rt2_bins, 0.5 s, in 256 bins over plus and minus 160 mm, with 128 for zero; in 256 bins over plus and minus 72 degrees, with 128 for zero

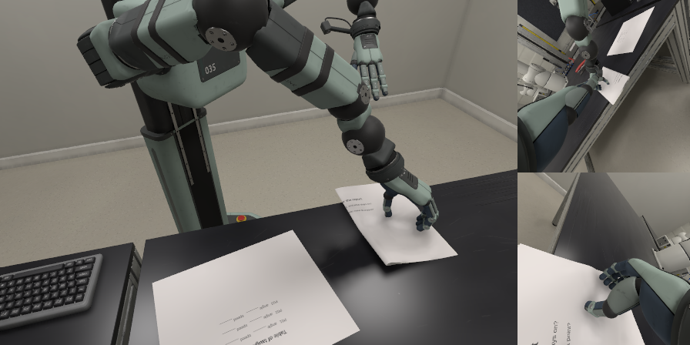R 593 -35 812, 0 0 -100, 98 20 0, 43, tips 12 11 104, 17 68 105, 3 67 105, -10 68 103. L 411 170 969, 0 -1 -100, -58 81 -1, 24, tips 47 -87 62, 22 -121 81, 4 -126 89, -15 -122 82. Camera 627 -519 1258, -50 62 -60, 82 57 -9

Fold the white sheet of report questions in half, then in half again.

0 122 122 151 127 128 132 105 128 127 128 128 130 128 129 128 127 128 130 128 128 128 128 128 128 128 175 128 128 128 128 128 128 128 128 129 128 128 128
